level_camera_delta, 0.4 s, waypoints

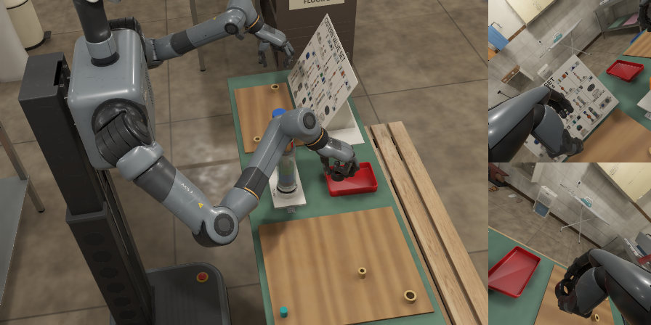R 177 1131 1082, 1 100 0, 100 -1 -10, 31, tips 17 22 123, 26 69 125, 6 69 125, -13 42 57. L 21 1058 1517, 0 100 0, -100 0 5, 50, tips 17 -13 124, 27 -80 125, 6 -80 125, -13 -41 66. Base. Camera 1310, -5 70 71, 100 8 0

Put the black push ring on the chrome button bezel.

R433430544500479501485t502514497i499493499m500494498r500501499 L500500500500500500501t500500500i500499500m500500500r500500500 B500500500
